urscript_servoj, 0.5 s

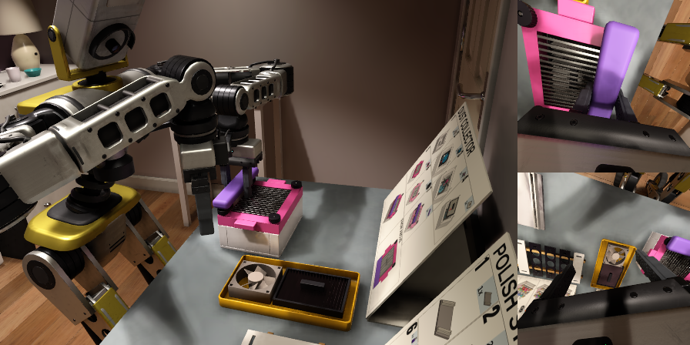R joints 102 51 -80 112 -75 105 34, 385 -198 1004, 0 0 -100, -51 86 0, 110. L joints 88 27 -84 121 -88 95 4, 324 54 898, 0 0 -100, -100 -1 0, 37. Torso joints 332. Base. Camera 710 -734 1351, -35 83 -43, 93 36 -6
servoj([1.7883, 0.8855, -1.3941, 1.9627, -1.3044, 1.8291, 0.5948]) # right
rq_move(1) # right
servoj([1.5422, 0.4744, -1.4683, 2.1145, -1.5443, 1.6625, 0.0775]) # left
rq_move(168) # left
set_torso([0.332])
set_base([0.000, 0.000, 0.0000])

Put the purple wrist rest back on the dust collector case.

servoj([1.7875, 0.8861, -1.3944, 1.9632, -1.3051, 1.8283, 0.5944]) # right
servoj([1.5446, 0.4691, -1.4718, 2.1146, -1.5483, 1.6667, 0.0826]) # left
rq_move(110) # left
set_base([0.000, 0.000, 0.0001])
